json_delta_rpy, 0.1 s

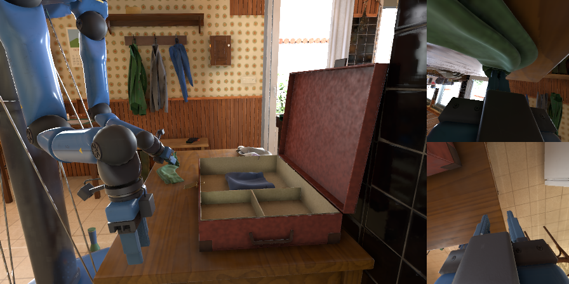R 382 -461 59, 9 -1 -100, -5 -100 0, 40. L 375 196 29, 38 67 -64, -87 49 0, 5. Base. Camera 518 -887 388, 5 97 -24, 100 -6 -2

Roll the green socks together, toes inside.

{"left": {"position": {"x": 1.5, "y": 2.5, "z": -0.4}, "rotation": {"roll": -2.9, "pitch": 1.7, "yaw": 0.0}, "grip": 0.00}}
